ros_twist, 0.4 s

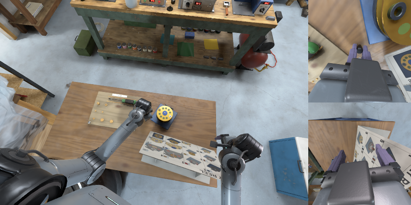R 401 -245 199, 0 0 -100, -86 -52 0, 94. L 409 197 26, 0 0 -100, -50 -86 0, 19. Base. Camera 210 27 912, 33 18 -93, 47 -88 0

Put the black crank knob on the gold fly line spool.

right_twist: {linear: {x: 0.000, y: 0.000, z: 0.000}, angular: {x: 0.00, y: 0.00, z: 0.00}}
right_gripper: {position: 0.094}
left_twist: {linear: {x: 0.004, y: -0.005, z: 0.076}, angular: {x: 0.00, y: 0.00, z: 0.35}}
left_gripper: {position: 0.000}
cmd_vel: {linear: {x: 0.000, y: 0.000}, angular: {z: 0.000}}
